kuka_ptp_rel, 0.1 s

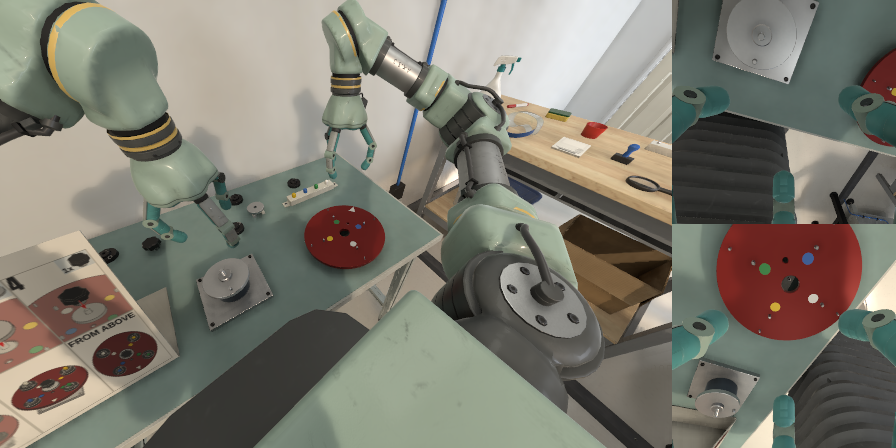R joints 94 62 -68 98 -144 158 -18, 430 -380 239, -10 10 -99, -98 16 12, 84, tips 0 -50 146, 43 25 147, -43 25 147. L joints 105 5 -76 98 -120 124 4, 415 -66 260, 6 -5 -100, 67 -74 8, 84, tips 0 50 147, 43 -25 147, -43 -25 147. Torso joints 324. Base. Camera 88 -56 538, 51 -45 -74, -66 -75 0

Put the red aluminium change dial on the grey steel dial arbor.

R: PTP_REL {A1 0.04, A2 -0.09, A3 -0.01, A4 0.06, A5 -0.03, A6 0.07, A7 0.10}
R: GRIP(84.1)
L: PTP_REL {A1 -0.03, A2 0.14, A3 0.04, A4 0.13, A5 0.01, A6 -0.01, A7 0.00}
L: GRIP(84.3)
SET_base({forward -6.2, left -23.5, turn_left -1.52})
